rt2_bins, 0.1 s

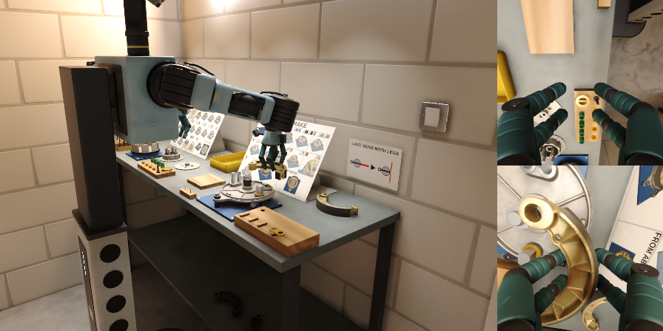R 504 -59 133, 0 -1 -100, 96 29 0, 29, tips 18 -22 130, 19 23 131, -19 23 131, -19 -23 131. L 303 335 200, -1 0 -100, -100 -3 1, 32, tips 19 24 131, 19 -24 131, -19 -24 131, -19 23 131. Base. Camera -319 -1090 527, 55 79 -29, 82 -57 0

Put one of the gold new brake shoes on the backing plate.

0 124 137 126 128 128 127 222 128 128 128 128 128 128 128 128 128 128 128 128 128 128 128 128 128 128 183 128 128 128 128 128 128 128 128 128 128 128 128 128 128 128
